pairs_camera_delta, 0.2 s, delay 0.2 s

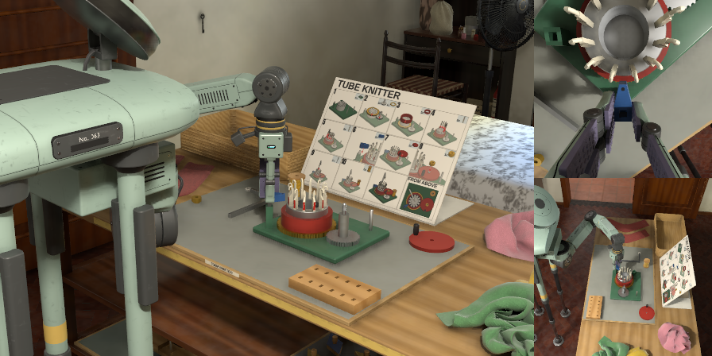R 6 32 1805, -1 94 35, 4 35 -94, 19. Base. Camera 763, 1 -94 -34

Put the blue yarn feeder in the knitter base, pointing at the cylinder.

position x=+0 y=+4 z=+1 grip=-19 | base forward=+0 left=+0 turn_left=+0.0
